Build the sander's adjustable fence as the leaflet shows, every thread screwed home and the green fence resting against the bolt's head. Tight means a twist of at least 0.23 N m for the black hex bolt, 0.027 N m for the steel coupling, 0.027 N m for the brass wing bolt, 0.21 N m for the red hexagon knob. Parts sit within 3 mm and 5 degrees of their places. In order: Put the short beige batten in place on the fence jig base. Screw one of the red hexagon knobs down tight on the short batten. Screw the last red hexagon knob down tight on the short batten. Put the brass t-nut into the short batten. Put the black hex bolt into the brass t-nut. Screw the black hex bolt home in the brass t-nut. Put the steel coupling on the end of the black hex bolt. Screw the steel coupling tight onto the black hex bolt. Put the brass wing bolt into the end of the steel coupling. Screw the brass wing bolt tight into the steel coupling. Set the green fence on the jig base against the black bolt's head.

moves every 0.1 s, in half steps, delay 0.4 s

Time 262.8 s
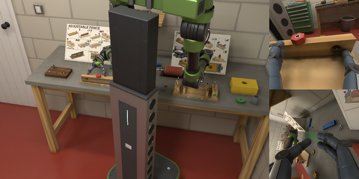C536 R574728669430540559559579517012t500485645i512514647m488514646e585715562 L429762649491529405405525517126t500575646i512426647m488426647e477717620

L528492488t500494502
L518478490t500495502
L508468494
L497462497
L487460499
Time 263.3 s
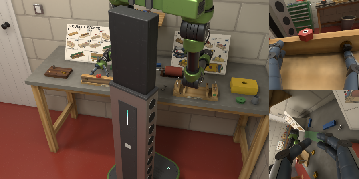C536 R574728669430540559559579517012t500485645i512514647m488514646e585715562 L434765648490529405405525518126t500577644i512426647m488426647e479717618

L477470501t500502499
L472482505t500503499
L472498505t500505499
L478510505t500507498
L486524502t500508497
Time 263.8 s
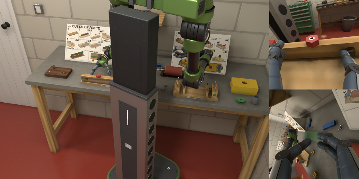C536 R574728669430540559559579517012t500485645i512514647m488514646e585715562 L436759647490529405405526517126t500571647i512426647m488426647e480718615

L494532500t500506497
L504540498
L511540495
L518530492
L521518489t500497501
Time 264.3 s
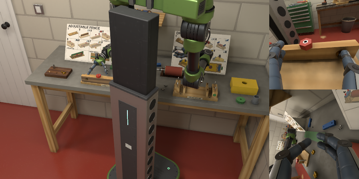C536 R574728669430540559559579517012t500485645i512514647m488514646e585715562 L431758648491529405404524517126t500573647i512426647m488426647e478717618

L523502488
L521488489t500497501
L515474494t500497501
L507464497t500497502
L497460499t500497502
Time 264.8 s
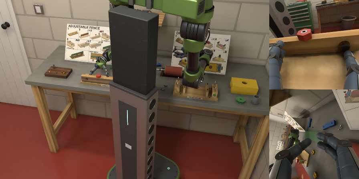C536 R574728669430540559559579517012t500485645i512514647m488514646e585715562 L433765648490529405405525517126t500579644i512426647m488426647e478717619

L488456498t500497502
L478458498t500497501
L468468496
L470494500t500506498
L474510504t500509497
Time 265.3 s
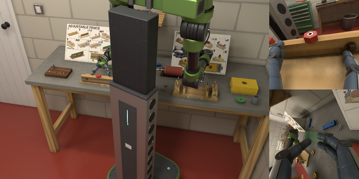C536 R574728669430540559559579517012t500485645i512514647m488514646e585715562 L436762648491529405406529518126t500576645i512426647m488426647e479718616

L482526503t500511496
L490536502t500510495
L501540497t500508496
L511538495
L517528495
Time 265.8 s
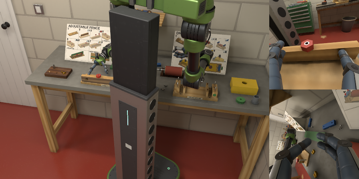C536 R574728668430540559559579518012t500485645i512514647m488514646e585715562 L432757647491529405405525517126t500569648i512426647m488426647e478717617

L521516493t500497502
L525502492t500496502
L525490492t500496502
L518476492t500496501
L508466494t500496501
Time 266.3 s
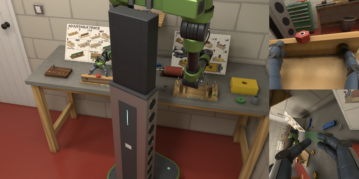C536 R574728669430540559559579517012t500485645i512514647m488514646e585715562 L432764648490529405405525517126t500580643i512426647m488426647e478717619

L498460496
L488456498t500496502
L476458499
L467466499
L470494500t500506498
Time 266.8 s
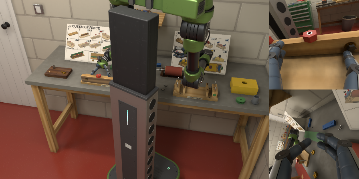C536 R574728669430540559559579517012t500485645i512514647m488514646e585715562 L436763647490529405405527518126t500577644i512426647m488426647e479718616

L472510505t500509497
L480526504t500512495
L488538503t500514495
L502542499t500511495
L512538493t500505498
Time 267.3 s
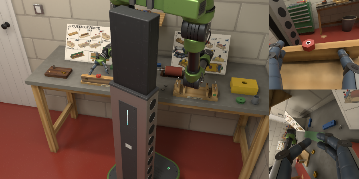C536 R574728668430540559559579518012t500485645i512514647m488514646e585715561 L433757647491529405405527517123t500565649i512426647m488426647e479717617

L520524490t500501500
L524512490t500496502
L527500491t500494502
L525490492t500494502
L517478493t500496501
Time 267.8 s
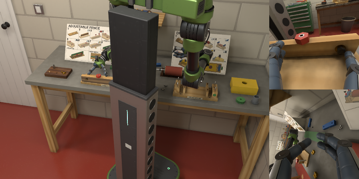C536 R574728669430540559559579517012t500485645i512514647m488514646e585715562 L431763648490529405405525517126t500580643i512426647m488426647e478717619

L506468493
L496460495t500497501
L487454499t500498501
L476462499
L468480502t500505499
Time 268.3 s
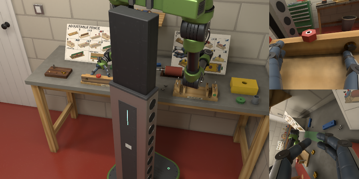C536 R574728669430540559559579517012t500485645i512514647m488514646e585715562 L436764647490529405405526518126t500576645i512426647m488426647e479718617

L469498504t500506498
L474512506t500509497
L483528505t500511496
L490534502t500508496
L486530502t500506497
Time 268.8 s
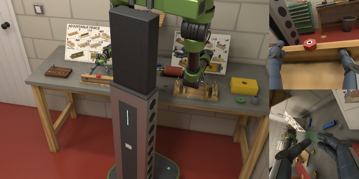C536 R574728668430540559559579517012t500485645i512514647m488514646e585715562 L434757647491529405405526517125t500568648i512426647m488426647e479718616

L477518501t500501499
L477506503t500498501
L487502499t500496502
Lt500496502
hold
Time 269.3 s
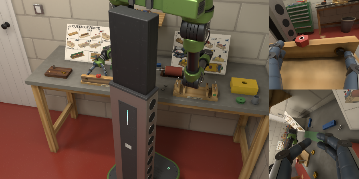C536 R574728669430540559559579517012t500485645i512514647m488514646e585715562 L430762648490529405405525517126t500579644i512426647m488426647e478717619

hold
L501498497
L506498498
L509496496
L514496496
L516494496
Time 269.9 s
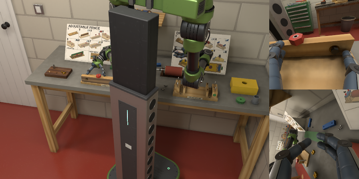C536 R574728669430540559559579517012t500485645i512514647m488514646e585715562 L427763649491529405405525517126t500576645i512426647m488426647e477717620

L516494496
L515496494
L512502493
L510508494
L508512492
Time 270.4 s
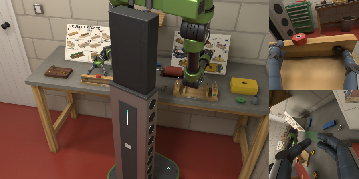C536 R574728669430540559559579517012t500485645i512514647m488514646e585715562 L429762648490529405405525517126t500576645i512426647m488426647e477717620

L508512492t500497501
L508512492t500496502
L512508493
L514506492t500495502
L515504494
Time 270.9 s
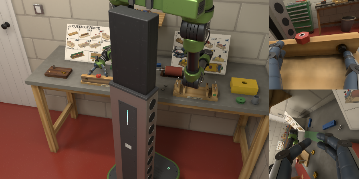C536 R574728669430540559559579517012t500485645i512514647m488514646e585715562 L431763648490529405405525518126t500578644i512426647m488426647e478717619

L513500495
L514496496
L514494496
L514492496
L509490496t500501500
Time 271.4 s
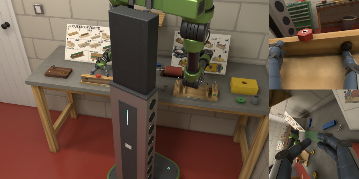C536 R574728669430540559559579517012t500485645i512514647m488514646e585715562 L433765647490529405405525517126t500575646i512426647m488426647e478717618

L505486496t500502499
L500484496t500502499
L498484496
L497482497t500502499
L495480498t500504499
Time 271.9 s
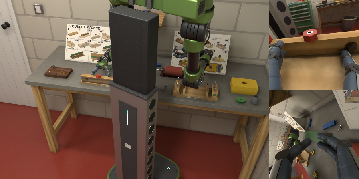C536 R574728669430540559559579517012t500485645i512514647m488514646e585715562 L436764647490529405405525517126t500573646i512426647m488426647e479718617

L493480499t500505498
L491482499t500507497
L491484499t500508497
L492484501
L490484502t500510496
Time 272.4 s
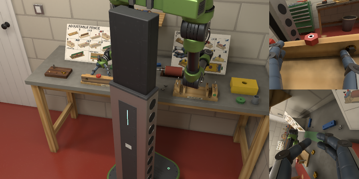C536 R574728669430540559559579517012t500485645i512514647m488514646e585715562 L436761647491529405405526517126t500571647i512426647m488426647e480718616

L487488501
L484492502t500511495
L481494501t500512494
L481496501t500513493
L481500501t500513493
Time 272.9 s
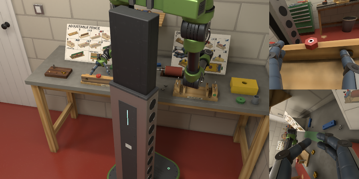C536 R574728669430540559559579517012t500485645i512514647m488514646e585715562 L435758647491529405405526517126t500571648i512426647m488426647e479718615

L486504502t500503498
L490506502t500495503
L492508501t500493504
L494508500
L495510498
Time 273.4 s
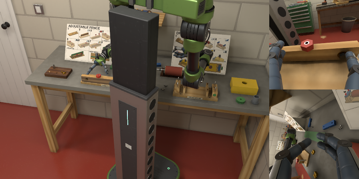C536 R574728669430540559559579517012t500485645i512514647m488514646e585715562 L432757647491529405405525517126t500582641i512426647m488426647e479718616

L498514496
L500516496t500498501
L501516497
L502516495
L504514494
